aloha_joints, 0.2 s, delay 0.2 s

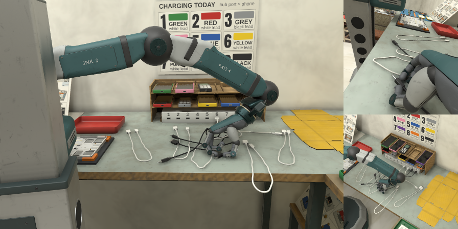R joints 85 72 49 105 -138, 71 -502 816, -43 22 -88, 46 89 0, 6, tips 17 30 106, 18 58 108, 6 44 74. Torso joints 585. Base. Camera -654 -263 1178, 95 -14 -29, -15 -99 -3
[1.482, 1.251, 0.855, 1.834, -2.400, 0.06, 0.017, 0.030, 0.106, 0.018, 0.058, 0.108, 0.006, 0.044, 0.074, 0.585, 0.000, 0.000, 0.000]

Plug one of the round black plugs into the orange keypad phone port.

[1.480, 1.222, 0.872, 1.845, -2.399, 0.04, 0.017, 0.028, 0.106, 0.019, 0.050, 0.108, 0.006, 0.044, 0.074, 0.585, 0.000, 0.000, 0.000]
